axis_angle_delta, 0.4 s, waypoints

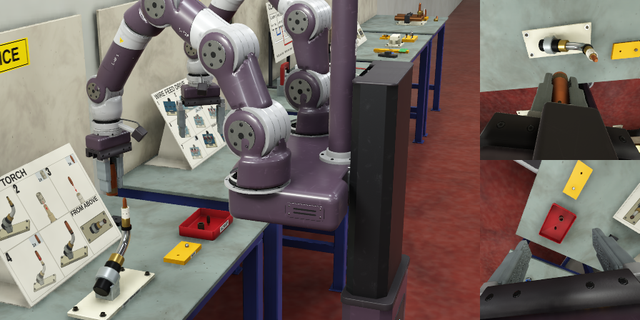R 378 -251 1119, 0 1 -100, 79 62 1, 94. L 447 103 1083, 0 1 -100, -30 -95 -1, 25. Base. Camera -404 1474 1668, 34 -88 -32, -93 -36 -1

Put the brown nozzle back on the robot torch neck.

right position: -0.6 -2.7 0.4; rotation: -0.10 0.02 0.99 5.8
left position: 0.8 -5.9 -0.3; rotation: -0.99 -0.04 -0.15 0.4; gripper: 0.0
